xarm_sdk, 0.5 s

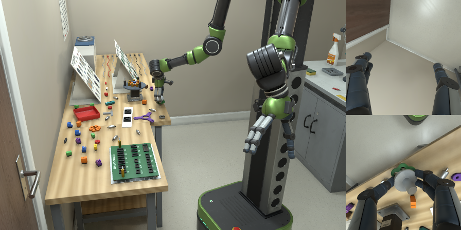R 333 -496 846, -3 -4 -100, 65 76 -5, 34, tips 0 -21 144, 12 30 146, -12 30 146. L 532 686 1184, 33 34 -88, -94 6 -33, 126, tips 0 75 145, 12 -74 147, -12 -74 147. Base. Camera 1101 1258 1654, -40 -81 -43, -90 44 1
right.set_servo_cartesian([333.2, -496.2, 845.7, -177.0, 0.3, 139.7])
right.set_gripper_position(226)
right.move_thumb(0.0, -20.5, 144.5)
right.move_index(11.5, 29.8, 146.4)
right.move_middle(-11.5, 30.4, 146.3)
left.set_servo_cartesian([531.8, 685.9, 1184.1, -159.2, 20.2, -86.4])
left.set_gripper_position(850)
left.move_thumb(0.0, 75.2, 145.4)
left.move_index(11.5, -74.1, 146.5)
left.move_middle(-11.5, -74.1, 146.5)
base.move(0.0, 0.0, 0.0)

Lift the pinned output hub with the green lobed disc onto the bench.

right.set_servo_cartesian([333.6, -496.3, 841.1, -177.0, 0.3, 139.7])
right.set_gripper_position(126)
right.move_thumb(0.0, -11.2, 141.0)
right.move_index(11.5, 20.5, 144.3)
right.move_middle(-11.5, 23.7, 144.9)
left.set_servo_cartesian([531.7, 686.0, 1184.1, -159.2, 20.2, -86.4])
